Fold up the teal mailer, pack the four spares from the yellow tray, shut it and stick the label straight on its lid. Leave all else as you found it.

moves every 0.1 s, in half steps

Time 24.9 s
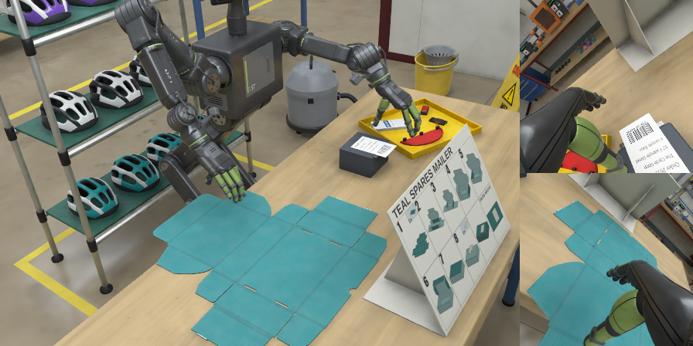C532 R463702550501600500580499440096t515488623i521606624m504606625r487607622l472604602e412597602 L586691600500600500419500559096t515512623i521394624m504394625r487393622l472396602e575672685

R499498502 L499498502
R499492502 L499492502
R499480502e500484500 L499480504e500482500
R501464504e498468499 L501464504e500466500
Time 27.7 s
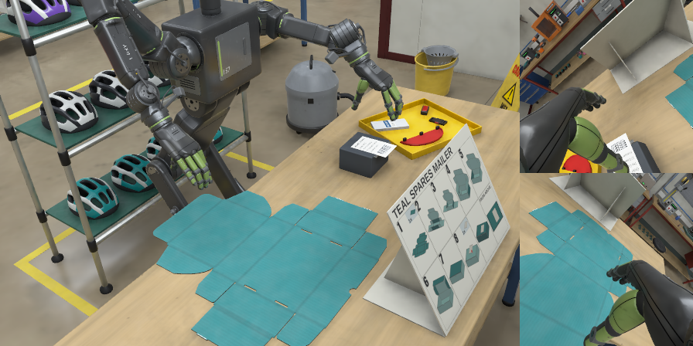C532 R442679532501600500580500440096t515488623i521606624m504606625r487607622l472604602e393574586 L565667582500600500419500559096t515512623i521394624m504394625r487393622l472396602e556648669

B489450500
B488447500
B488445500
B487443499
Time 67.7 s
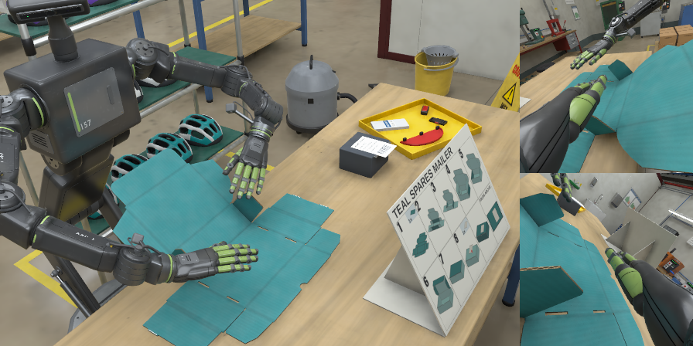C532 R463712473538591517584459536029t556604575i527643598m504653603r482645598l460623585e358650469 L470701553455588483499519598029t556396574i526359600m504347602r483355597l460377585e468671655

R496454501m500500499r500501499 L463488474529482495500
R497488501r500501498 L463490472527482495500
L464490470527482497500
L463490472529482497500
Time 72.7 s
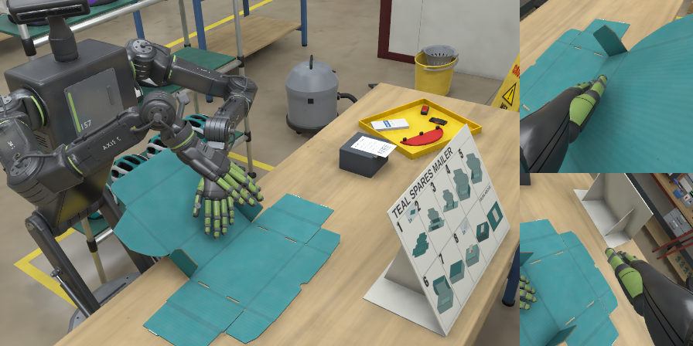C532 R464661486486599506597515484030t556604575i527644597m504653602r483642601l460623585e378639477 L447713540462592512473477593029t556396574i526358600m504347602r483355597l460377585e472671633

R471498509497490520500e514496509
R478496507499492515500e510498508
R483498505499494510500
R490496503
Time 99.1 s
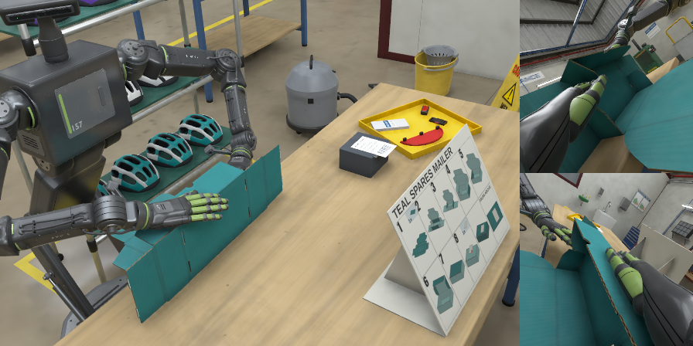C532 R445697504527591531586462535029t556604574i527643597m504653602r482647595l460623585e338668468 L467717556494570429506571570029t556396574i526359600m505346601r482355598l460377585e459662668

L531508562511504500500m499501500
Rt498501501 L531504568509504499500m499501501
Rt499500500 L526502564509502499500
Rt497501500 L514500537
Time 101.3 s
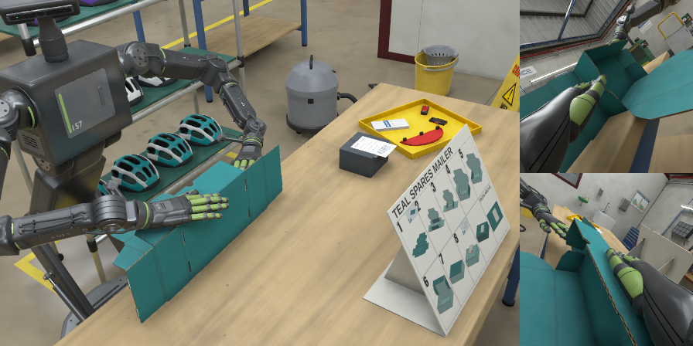C532 R445696504528591532586462535029t554604574i526643598m504653602r482647595l460623585e338668468 L473718571493575434508566574029t556396574i526359600m504347602r482355598l460377585e446671680

Ri500500498 Le477534500
Rt502500500i501500497 Le475538498
Ri501500497 Le472542494
Rt499500500i501498500 Le469544491
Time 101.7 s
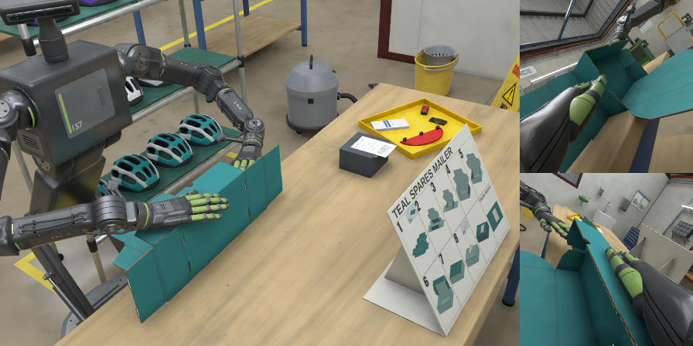C532 R445697504527591532586462535029t556604574i526643597m504653602r482647595l460623585e338668468 L473718571493575434508566574029t556396574i526359600m504347602r482355598l460377585e440680679

Rt501500500i501500498 Le467546486
Rt500500501i500501500 L498498499e464550481
Ri500501501 Le464552477
Rt499500501i500501501 Le469542479
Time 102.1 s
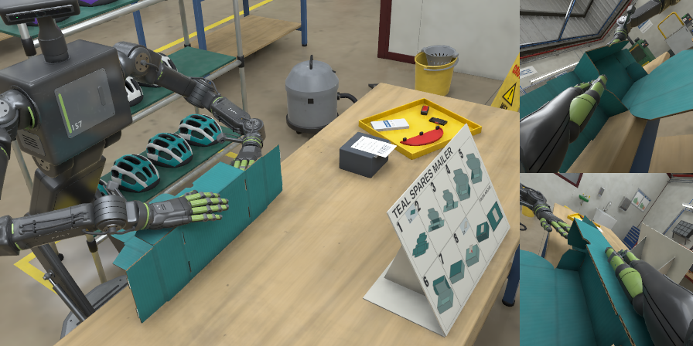C532 R445697504527591531586463535030t557604574i527644595m504653602r482647595l460623585e338668468 L473718571493575434508566574029t556396574i526359600m504347602r482355598l460377585e432690676

Rt500500501
Ri500499501
hold
Rt499500500
hold
Rt499500501i499499501 Lt505503502i500499499m500501501
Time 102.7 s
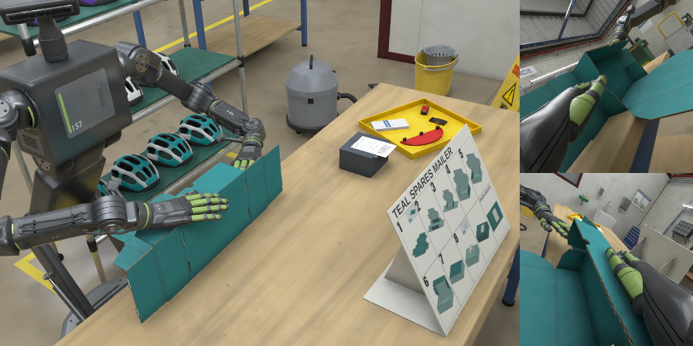C532 R445697504527591531586462535030t556604574i527643596m504653602r482647595l460623585e338668468 L473718571493575434508566574029t556396574i526359600m504347602r482355598l460377585e430693674

Rt498500501 Lt521524515i498509509m500509508r501503503l500500501
Lt519553534i496520517m500522517r502512511l503504505
Rt499500501i500499502 Lt494581546i495531522m500534520r503520516l507511512
Rt499500500 Lt448592538i497523515m500531515r504526517l509513513
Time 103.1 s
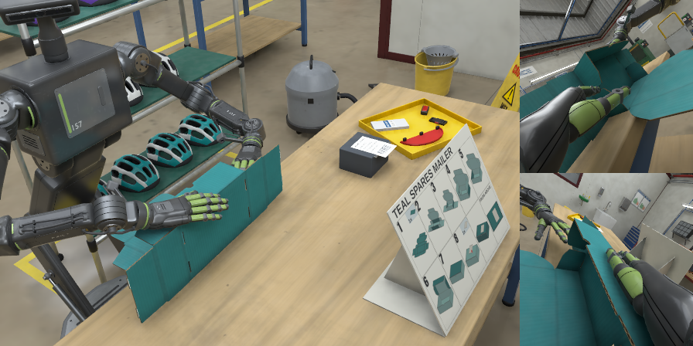C532 R445697504527591531586462535029t555604575i526643597m504653602r482647595l460623585e338668468 L473718570493575434508566574055t576442605i523377615m504367618r484366608l463381590e431693674

Ri500499501 Lt446568520i498517509m500522508r503520511l509514512
Rt500500501i500499501 Lt458539502m500513502r502515507l505509507
Rt499500500 Lt483516497m500508501r501511504
Rt501500500i501500500 Lt491506498m500505500l501502501
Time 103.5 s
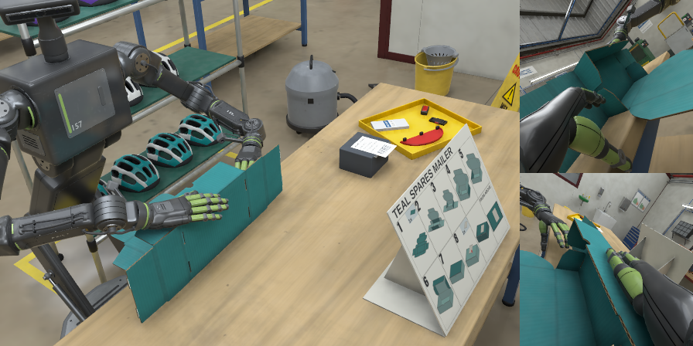C532 R445697504527591531586462535029t554604575i526643597m504653602r482647595l460623585e338668468 L473718570493575434508566574096t520510624i521394624m504392625r487389620l471395602e431693674

R497502501 L499494502499498502500t495490501i500513502m500510500r500512502l502507504
R497506501t500500501 L501480503499490515500t497487501i500516502m500513500r500514501l501509505
R497512501t500500501 L505468504498482525500t499487501i500515501r500513500
R497514501 L508466507496480528500t498488500i500510500m500512500r500512500l500508504
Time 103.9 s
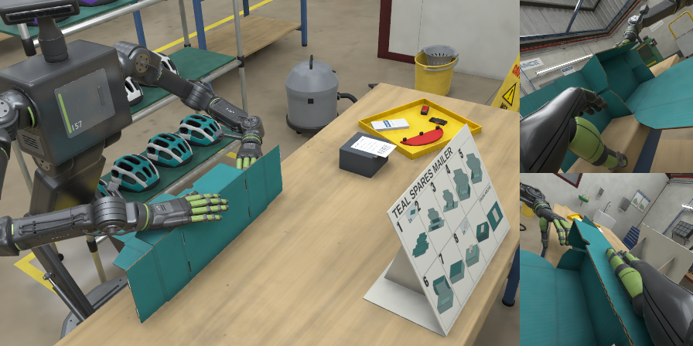C532 R445698504528591531586462535030t555604574i527645595m504653602r482647595l460623585e338668468 L474715571490573433496567574079t516500625i521409626m504404626r487405622l472403606e430691677

R497514501t501499500i500498503 L510468508496480530500t499490500i500503500m500511500r500510500l501510503
L509466505496480528500t500497500i500503500m500505500r500505500e496488518
Rt501499501i500496505 L507468505496480528500t500497500i500503500m500505500r500504500
Rt500500501i500496505 L507466505496480528500t500495500m500501500l500501500
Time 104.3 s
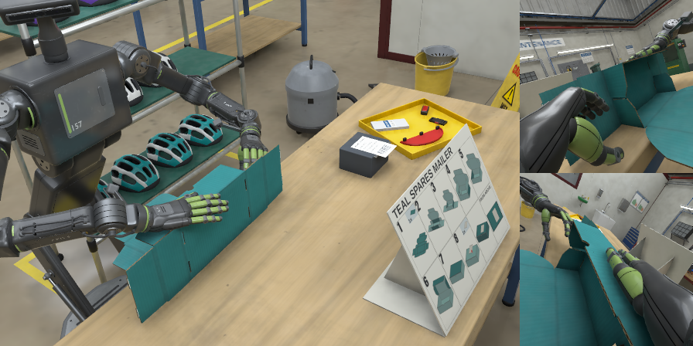C532 R445698504528590532585461535031t555604574i527647593m504653602r482647595l460623585e338669468 L476708572486569429473566570065t515493625i521413626m504413626r488413622l473413609e430688681

Rt501499501 L506466506496480528500t500501500i500499500r500501500
Rt500499501i500495506 L505466504496480528500t500493500i500503500m500503500r500501500
L505466504496478530500t500501500i500500499m500501500
Rt499500501i499494507 L505466504496478530500t500493500i500503500m500502500
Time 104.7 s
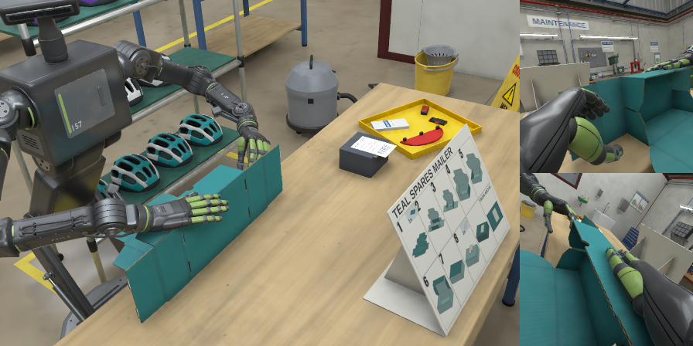C532 R445698504529590532585461535031t556604574i527646594m504653602r482647595l460623585e338669468 L477700573482562424445557560057t515488625i521417626m504416626r488415622l473413609e432680686

Rt501499501i499494507 L504466506498480529500t500503500i500499500m499500500
Ri499493508 L506464506496480528500
Rt499500501 L507464505496480528500
Ri500493508 L506466502496480528500
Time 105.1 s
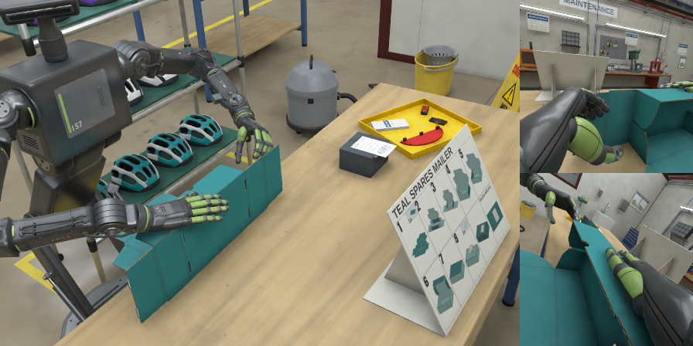C532 R445698504529590532585461535030t556604574i527645595m504653602r482647595l460623585e338669468 L479693574481556419424544549059t515490625i521416626m504416626r488415622l473413609e437666691

Ri500493508 L506466502496480528500
L504466501496480528500
Ri500492508 L504464501496480528500e518436502
L505466504498480529500e512444502
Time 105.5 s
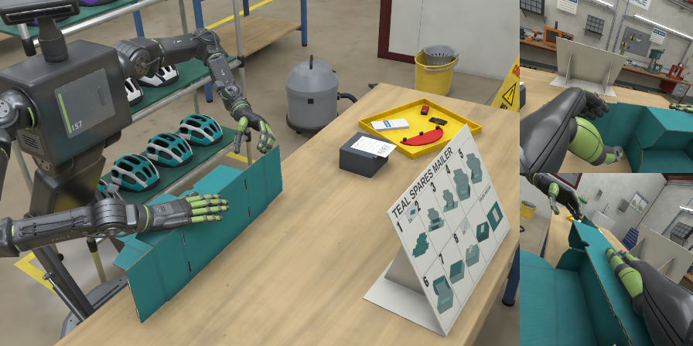C532 R445698504529590532585461534030t556604575i527644596m504653602r482647595l460623585e338669468 L480685575482549415410527534060t515491625i521416626m503416626r488415622l473413609e442650692

Ri500492508 L506468506498480529500e511442500
L506468506496480528500
Ri500493508 L509468505498482525500
L513476500503490516500
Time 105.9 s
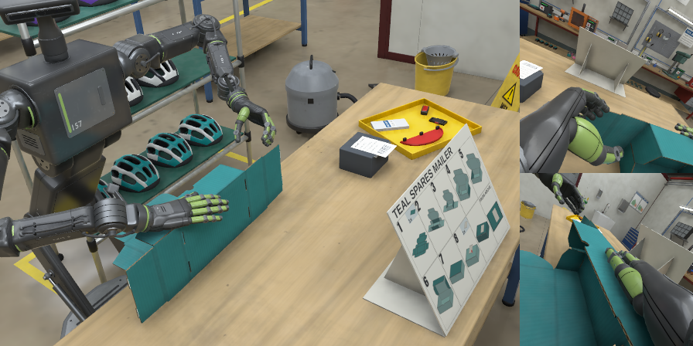C532 R445698504529590532585461534029t556604575i526643597m504653602r482647595l460623585e338669469 L482680576485544412403509521060t515491625i521416626m503416626r488415622l473413609e443639692

L517480495506500508500
L518482496505504504500
L517480493506504502500
Rt498500500 L520480490508506501500
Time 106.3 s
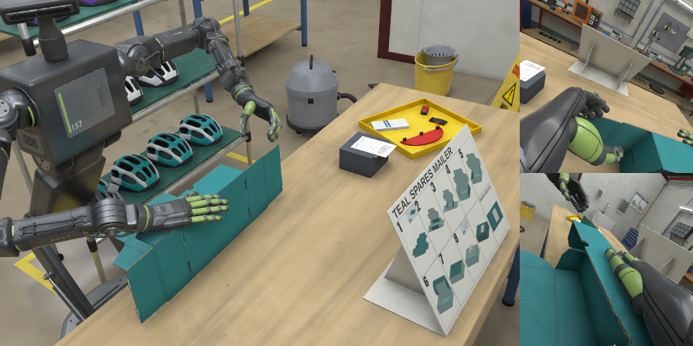C532 R445698504529590532585460534030t556604575i526644597m504653602r482647595l460623585e338669469 L487675575482547414402502521060t515491625i521416626m503416626r488415622l473413609e444643692

L524478487511512498500
Ri501493508 L525478483514514496500
L531480479515516495500
Rt502500500 L554486468517522493500
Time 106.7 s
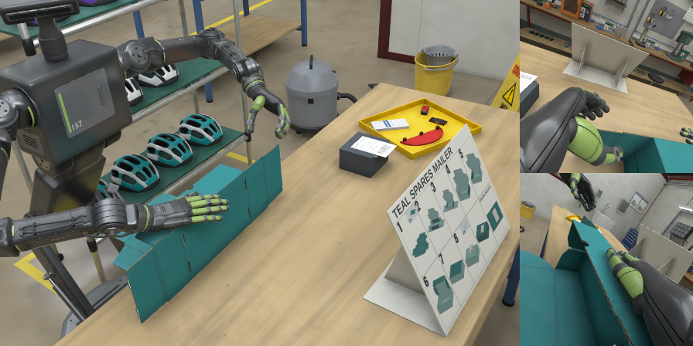C532 R445698504529590532585460534030t554604574i527644596m504653602r482647595l460623585e338669469 L493671572475556421405501530060t515491625i521416626m503416626r488415622l473413609e448651686

L575494456517526493500
Rt501500500i500492508 L584500449515528493500e561566382
Rt498500501 L574518454515524493500e548544390
Rt498500501i500492508 L547554470508514494500
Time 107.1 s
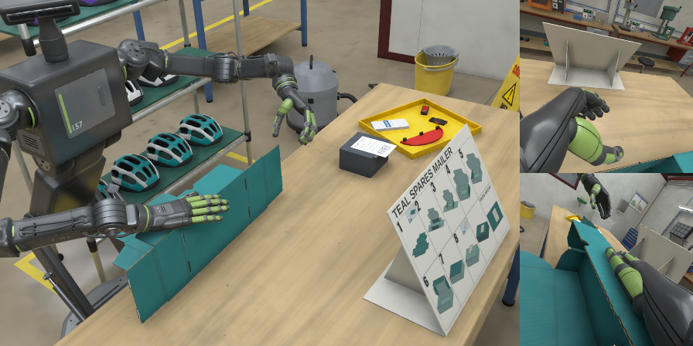C532 R446698504529590532585460534029t556604574i527643597m504653602r482647595l460623585e337669468 L510673563463565434413500549060t515491625i521416626m503416626r488415622l473413609e461665663

R493512502t498500501 L524584487
L508604501
Rt498500501 L501592504
Ri500494506 L499552504
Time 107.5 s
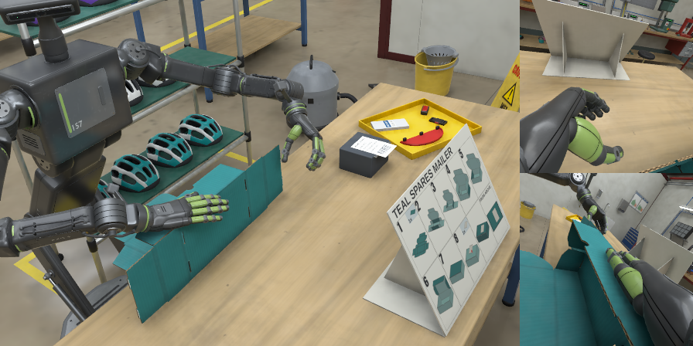C532 R445698504529590532585461534029t555604574i526643597m504653602r482647595l460623585e337669468 L513693561462567436414500551060t515491625i521416626m503416626r488415622l473413609e458673659

L497512501
Rt498500501i501494506
Ri501494507
Ri501493507
Rt497500501i501494507
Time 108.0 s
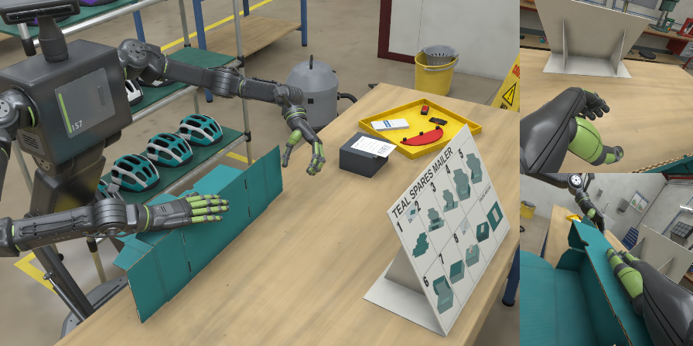C532 R445698504529590532585461534029t554604574i526643597m504653602r482647595l460623585e337669468 L513695561463567435414501550060t515491625i521416626m503416626r488415622l473413609e458674659

hold
Rt497501501 L497496497
hold
Rt497501501
Rt500499500
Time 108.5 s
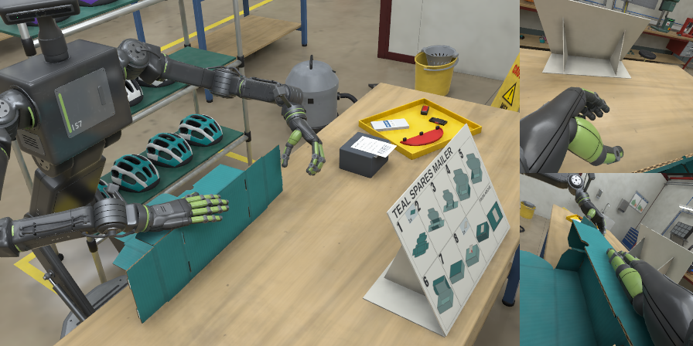C532 R445698504529590532585461534029t553605575i526644596m504653602r482647595l460623585e337669468 L513695561463567435414501550060t515491625i521416626m503416626r488415622l473413609e458674659

Rt499500500 L497498501
R495510502499498508500t500499500 L481504519497494501500
R492508504502498511500t499500501 L456510540495484502500
R492506506504500514500i501492507 L439512553492478504500
